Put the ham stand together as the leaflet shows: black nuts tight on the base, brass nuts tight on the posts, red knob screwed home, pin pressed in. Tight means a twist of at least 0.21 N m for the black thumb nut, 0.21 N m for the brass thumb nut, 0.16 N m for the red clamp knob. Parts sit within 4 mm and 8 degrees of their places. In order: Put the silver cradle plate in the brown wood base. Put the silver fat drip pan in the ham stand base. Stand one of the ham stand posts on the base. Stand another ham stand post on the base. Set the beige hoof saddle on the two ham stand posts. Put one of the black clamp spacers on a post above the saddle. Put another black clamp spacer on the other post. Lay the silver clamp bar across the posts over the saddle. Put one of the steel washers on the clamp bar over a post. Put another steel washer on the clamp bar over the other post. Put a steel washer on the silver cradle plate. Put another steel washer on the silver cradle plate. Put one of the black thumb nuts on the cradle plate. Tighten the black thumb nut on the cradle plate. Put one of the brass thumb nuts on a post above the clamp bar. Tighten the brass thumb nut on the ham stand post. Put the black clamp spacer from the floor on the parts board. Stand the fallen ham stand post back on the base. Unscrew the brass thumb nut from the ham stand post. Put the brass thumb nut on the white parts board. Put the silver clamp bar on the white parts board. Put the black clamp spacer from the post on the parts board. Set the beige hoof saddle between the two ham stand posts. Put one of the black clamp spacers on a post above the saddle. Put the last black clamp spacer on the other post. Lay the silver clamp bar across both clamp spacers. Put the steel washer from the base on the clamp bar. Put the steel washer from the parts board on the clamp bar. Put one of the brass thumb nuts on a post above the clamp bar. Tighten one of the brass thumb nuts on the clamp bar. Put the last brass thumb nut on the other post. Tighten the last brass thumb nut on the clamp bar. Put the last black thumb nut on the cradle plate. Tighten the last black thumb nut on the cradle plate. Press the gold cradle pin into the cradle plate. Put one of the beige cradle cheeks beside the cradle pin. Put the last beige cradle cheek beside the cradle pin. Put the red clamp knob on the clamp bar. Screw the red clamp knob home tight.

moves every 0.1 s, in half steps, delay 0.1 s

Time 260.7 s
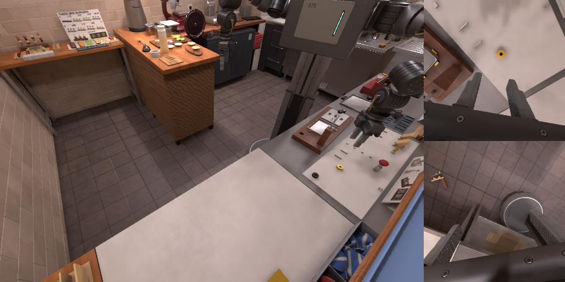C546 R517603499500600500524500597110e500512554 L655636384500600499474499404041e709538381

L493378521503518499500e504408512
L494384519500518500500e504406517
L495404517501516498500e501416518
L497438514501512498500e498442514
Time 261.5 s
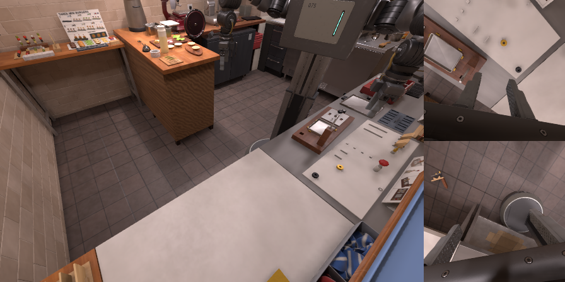C546 R517603500500600500524500597110e500512554 L653604390500600499457499410041e710514385

hold
hold
B493500505
B482500515
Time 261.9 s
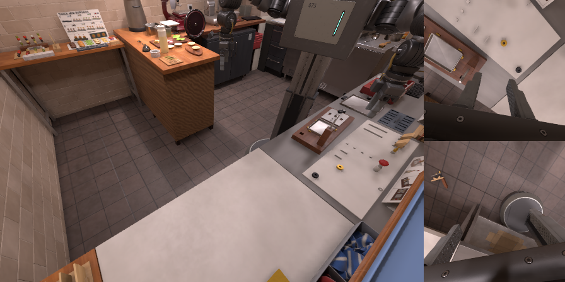C546 R517603499500600500524500597110e500512554 L653604390500600500457500410041e710514385

B468499526
R510494506 L512496507 B456499535
R512492507 B446498542
L513494512 B440497548
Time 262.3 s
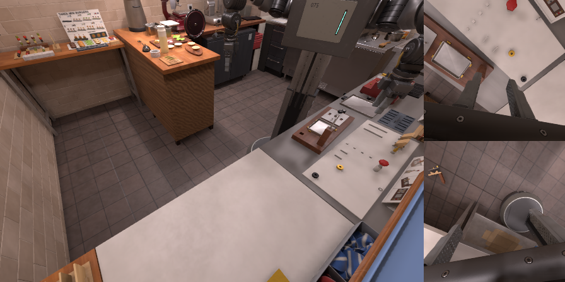C546 R525604499501600500518499598110e506512553 L668605398501600500463501407041e726514399

R503498503 B435497552
B435497550
L494500498 B437497549
B442497546
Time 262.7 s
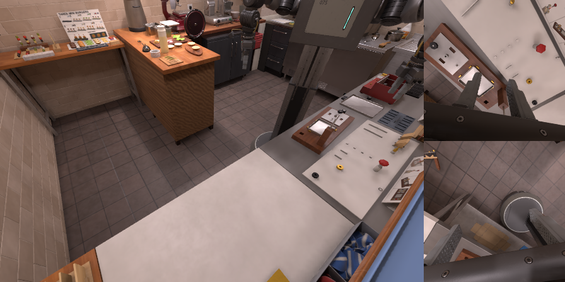C546 R547603503500600500504500600110e519512553 L703604425500600500477500403041e759514432

B449498539
B460499531
B473499521
R492504492 B486500511
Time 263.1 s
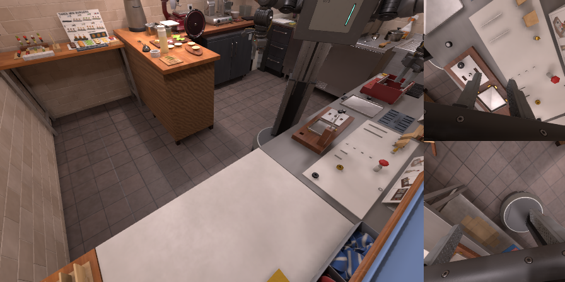C546 R563603509500600500492500600110e529512554 L728603450500600499488499401041e782514463

R490506492 L489504489 B496500499
B500500488
B501500478
B501500467
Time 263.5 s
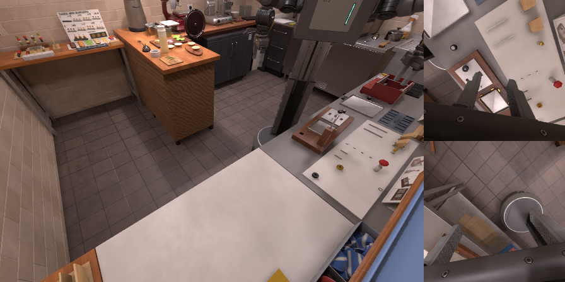C546 R564603511500600500491500600110e531512557 L729604452500600500489500401041e784514467

R501496509 L501496507 B500500456
R499498508 B499500448
L497498503 B500500439
B500500432
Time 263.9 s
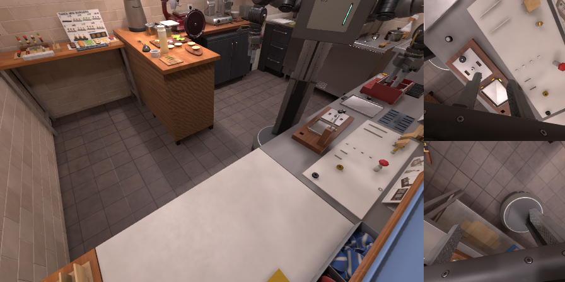C546 R556603526500600500503500600110e529512576 L713604448500600500477500403041e769514456

R498502499 L494500498500502500500 B500500425
B500500421
B500500417
B500500416
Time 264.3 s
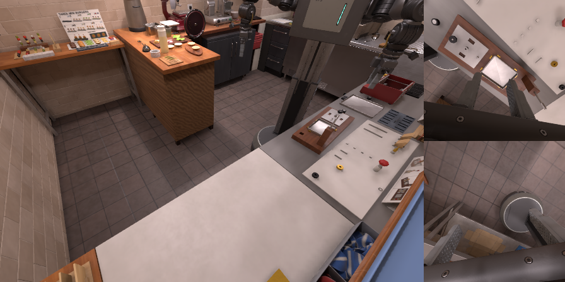C546 R547603554500600500524500597110e530512608 L683604444500600500457500410041e740514440

B500500416
B500500419
L501502498 B500500422
B500500426
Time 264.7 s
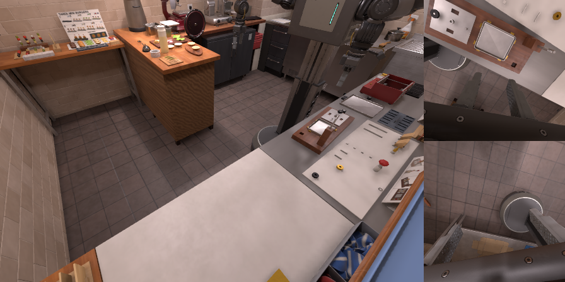C546 R544603587500600500546500589110e541512644 L650604449500600500436500423041e704514430

B500500431
B500500439
B500500446
L503500499 B500500455
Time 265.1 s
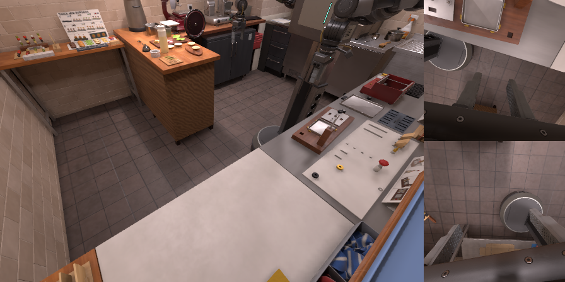C546 R547603615500600500563500578110e556512671 L624604458500600500422500437041e673514429

L503500497 B500500466
R500498496 B500500477
B500500488
R500498496 L503500497500498500500 B501500496
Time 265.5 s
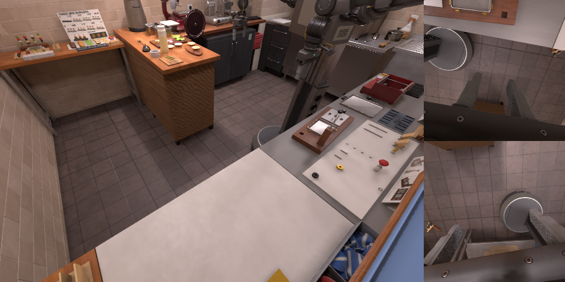C546 R551603629500600500571500570110e566512684 L611604465500600500416500446041e657514431

B503500501
B507500501
R498502499 B511500501
B515500500
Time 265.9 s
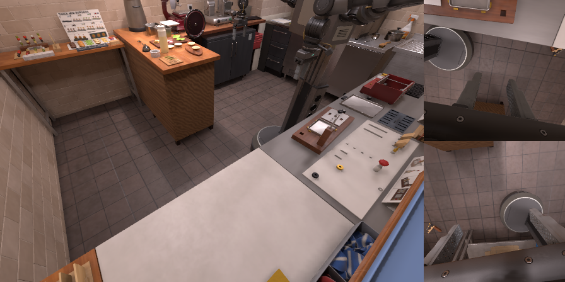C546 R551603629500600500571500570110e565512684 L610604464500600500416500446041e655514430

B518500500
B521500500
B525500501
B528500501
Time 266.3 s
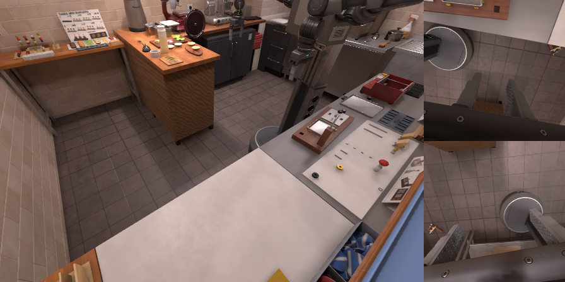C546 R543603627500600500571500570110e558512682 L602604462500600500416500446041e648514428

B531500500
B535500500
B539500500
B542500500
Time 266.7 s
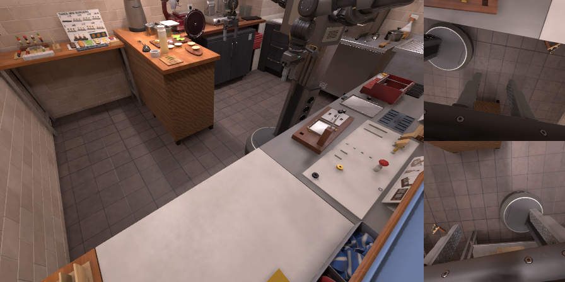C546 R532603622500600500571500570110e546512677 L591604458500600500416500446041e636514424

B544500500
B548500500
B550500500
B553500500
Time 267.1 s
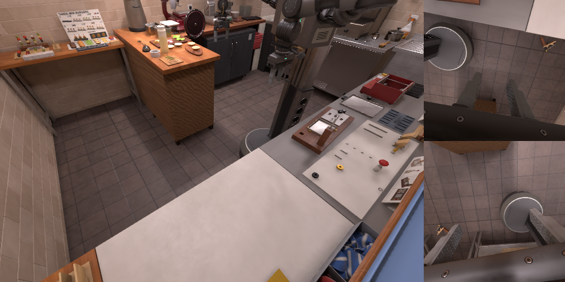C546 R514603616500600500571500570110e529512671 L573604451500600500416500446041e619514418

B555500500
B559500500
B561500500
B564500500
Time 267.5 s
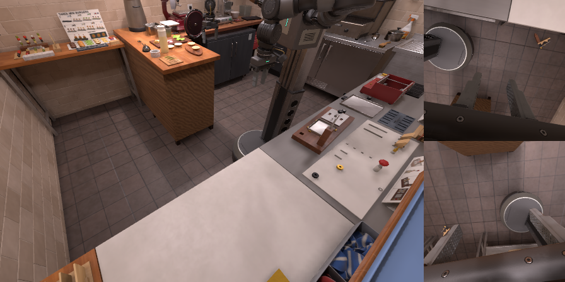C546 R493603609500600500571500570110e507512663 L552604444500600500416500446041e598514410

B564500500
B567500500
B569500500
B571500499
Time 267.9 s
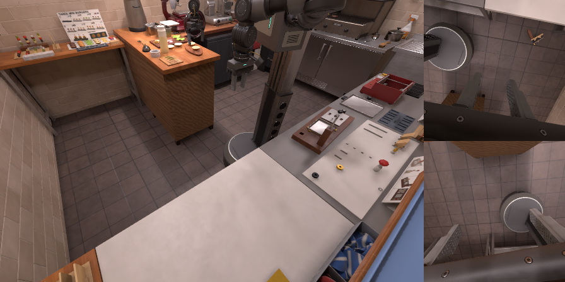C546 R467603599500600500571500570110e482512654 L526604435500600500416500446041e572514401

B572500499
B573500500
B574500500
B577500500
